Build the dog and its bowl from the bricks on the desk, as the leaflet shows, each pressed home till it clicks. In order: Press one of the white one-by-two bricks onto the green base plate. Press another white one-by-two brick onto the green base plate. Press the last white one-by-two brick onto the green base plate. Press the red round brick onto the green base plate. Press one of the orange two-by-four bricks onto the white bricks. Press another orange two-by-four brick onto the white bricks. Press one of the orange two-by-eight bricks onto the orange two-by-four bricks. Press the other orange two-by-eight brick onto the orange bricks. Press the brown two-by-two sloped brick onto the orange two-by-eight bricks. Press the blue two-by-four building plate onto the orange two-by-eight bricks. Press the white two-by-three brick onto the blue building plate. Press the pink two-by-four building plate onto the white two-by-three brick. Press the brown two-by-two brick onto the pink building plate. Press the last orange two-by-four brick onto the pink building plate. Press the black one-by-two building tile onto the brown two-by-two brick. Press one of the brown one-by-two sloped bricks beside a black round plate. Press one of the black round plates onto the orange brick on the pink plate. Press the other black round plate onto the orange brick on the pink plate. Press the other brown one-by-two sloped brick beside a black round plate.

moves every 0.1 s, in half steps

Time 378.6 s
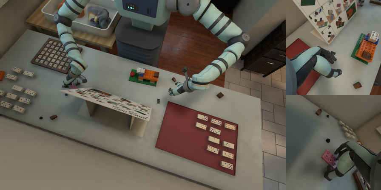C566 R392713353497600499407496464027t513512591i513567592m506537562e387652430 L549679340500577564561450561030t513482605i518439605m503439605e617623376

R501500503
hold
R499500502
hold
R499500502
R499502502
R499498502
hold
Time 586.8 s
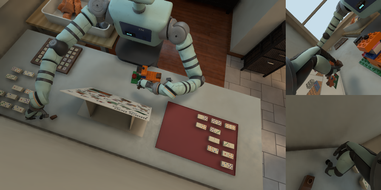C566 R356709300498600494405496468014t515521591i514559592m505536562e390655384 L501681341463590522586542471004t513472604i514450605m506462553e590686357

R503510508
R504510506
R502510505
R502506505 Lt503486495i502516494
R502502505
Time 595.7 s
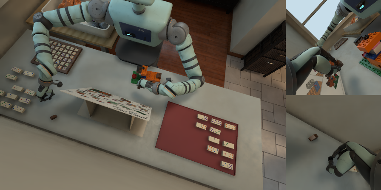C566 R367702327501600493428496431005t515526590i516549592m505537556e366645419 L501681341463590522586542471004t515473604i515450605m506462553e590686357

R515496520500490500500
R526492534500482500500
R536490547500476500500
R540490556500472500500
R544492558500468500500
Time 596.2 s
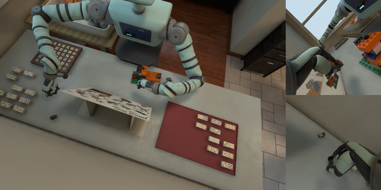C566 R373701336501600493440495420005t515526590i516549592m505537556e364641429 L501681341463590522586542471004t515473604i515450605m506462553e590686357

R546492558501466498500
R548490559503466499500
R546490558503468499500
R545490556501468498500
R545488545501466498500
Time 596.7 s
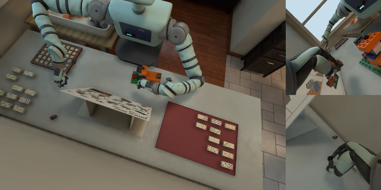C566 R387699352503600494470495405004t515526590i516548591m505537556e364631442 L501681341463590522586542471004t515473604i515450605m506462553e590686357

R545484532501466498500
R546484523501468498500
R547484522500468500500
R545482523500468500500
R546482523501466498500
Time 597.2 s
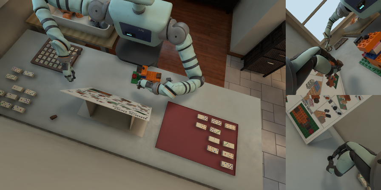C566 R399695359505600496500496400004t515526590i516548591m505537556e365626446 L501681341463590522586542471004t515473604i515450605m506462553e590686357

R546482523501466498500
R545482521501468498500
R545482521500468500500t501504499i500497499
R545484521500468500500
R546484523501468498500t500502499i500497499
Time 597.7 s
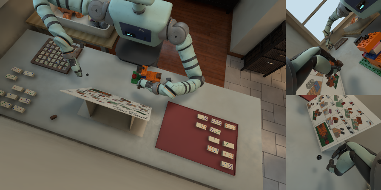C566 R411691365506600498531496405000t516529589i516546591m505537556e366624448 L501681341463590522586542471004t515473604i515450605m506462553e590686357

R545484523501468498500t499501500i500498500
R499498502500502500500t499500501i500500501m500499507
R480504491t499503501i500497501
Rt499504501m500500505
Rt500504501
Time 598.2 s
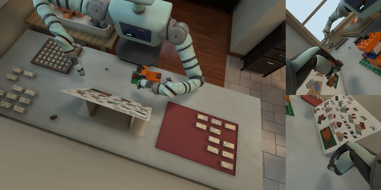C566 R414690366506600498536496407000t514532590i516543592m505536562e366624447 L501681341463590522586542471004t515473604i515450605m506462553e590686357

Rt500504501
Rt500502500
Rt501502498i501496498m500500499
Rt501503497m500500497
Rt501503498
Rm500500497
Rm500500497
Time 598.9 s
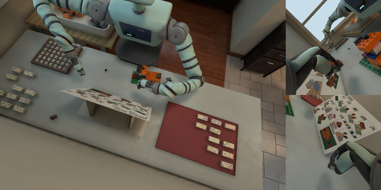C566 R414690366506600498536496407000t515534590i516542592m505537559e366624447 L501681341463590522586542471004t515473604i515450605m506462553e590686357

hold
Rm500500498
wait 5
Rt500500502i499502504
Rt500488511i497517513m500500501
Rt498471515i496535514m500500504
Rt499462510i498540506m500500505
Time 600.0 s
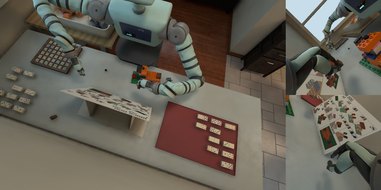C566 R414690366506600498536496407014t514522601i513560605m505537558e366624447 L501681341463590522586542471004t515473604i515450605m506462553e590686357

Rt499470503m500500505
Rt499482498i500514497
Rt499492498
hold
hold
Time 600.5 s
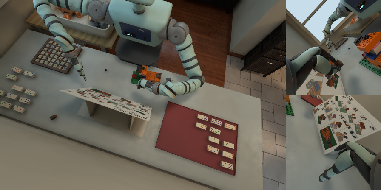C566 R414690366506600498536496407059t513491604i513589604m505536562e366624447 L501681341463590522586542471004t515473604i515450605m506462553e590686357

R503498503499496502500t500506501i500497501
R506498507497490501500t500512501i500492502
R509498509497482503500t500515501i500489502
R512500512497476503500t500512500i500488500
R516500514495472502500t500511500i500489500
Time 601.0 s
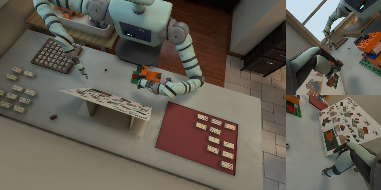C566 R415690367505600496548495412039t513505605i513577606m505537563e366623448 L501681341463590522586542471004t515473604i515450605m506462553e590686357

R518500515494468504500t500512500i500491500
R518502515496468505500t500506500i500489500
R518502515496468505500t500503500i500490500
R518500515494468504500t500502500i500496500
R515500516494468504500t500503500i500496500
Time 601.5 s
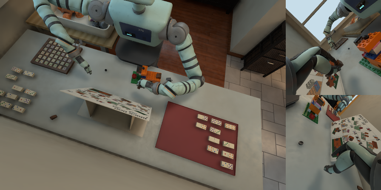C566 R420691371502600492572493431023t513514605i513563606m505537563e366624448 L501681341463590522586542471004t515473604i515450605m506462553e590686357

R515500516496468505500t500504500
R518500515496468505500t500503499i500494499m500500499
R518502515494468504500t500501500i500499500m499500500
R518502515494468504500m499500500
R516500514496468505500i500502500m500500501
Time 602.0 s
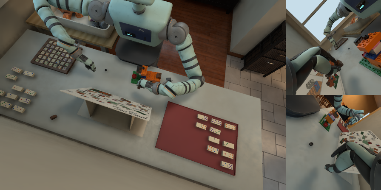C566 R424692374501599487590493456018t513518605i513560606m505536562e365626446 L501681341463590522586542471004t515473604i515450605m506462553e590686357

R516500514496468505500
R518500515496470505500
R518502515494470504500
R516502514492468503500
R516502514493470501500
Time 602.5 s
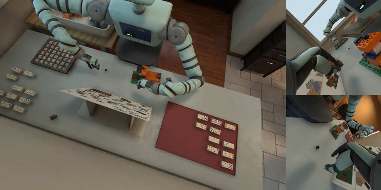C566 R428693377502598482599495486019t513517605i513561605m505536563e364630443 L501681341463590522586542471004t515473604i515450605m506462553e590686357

R516502514487472499500
R516504514482474496500
R516506514482476496500
R516506514482474496500
R517506512480474495500
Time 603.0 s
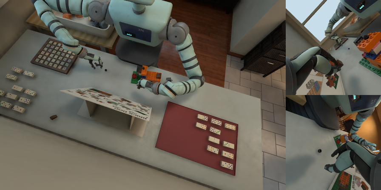C566 R432695380509595470599493509019t513517605i513561605m505536563e364632443 L501681341463590522586542471004t515473604i515450605m506462553e590686357

R517506512481476494500
R516506514481474494500
R516504514480474495500e499508497
R516504514480474495500
R514506513480474495500
